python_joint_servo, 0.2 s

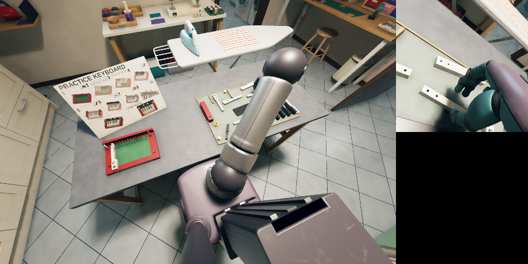R joints 50 49 -11 73 58 47 -89, 492 -466 57, 4 0 -100, 100 -8 4, 27, tips 15 26 125, 24 68 125, 7 68 125, -10 40 66, -21 39 60. Torso joints 578. Base. Head -20 60. Camera 4 128 667, 47 -17 -87, -35 -94 0
arm.servo_j([0.875, 0.863, -0.198, 1.267, 1.013, 0.820, -1.547])
arm.gripper.move(0.027)
arm.move_thumb(0.015, 0.026, 0.125)
arm.move_index(0.024, 0.068, 0.125)
arm.move_middle(0.007, 0.068, 0.125)
arm.move_ring(-0.010, 0.040, 0.066)
arm.move_little(-0.021, 0.039, 0.060)
torso.move(0.578)
base.move(0.000, 0.000, 0.000)
head.move(-0.355, 1.048)

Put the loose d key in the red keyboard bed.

arm.servo_j([0.892, 0.897, -0.169, 1.283, 1.044, 0.776, -1.604])
arm.gripper.move(0.025)
arm.move_thumb(0.015, 0.029, 0.124)
arm.move_index(0.024, 0.065, 0.125)
arm.move_middle(0.007, 0.066, 0.125)
arm.move_little(-0.021, 0.039, 0.059)
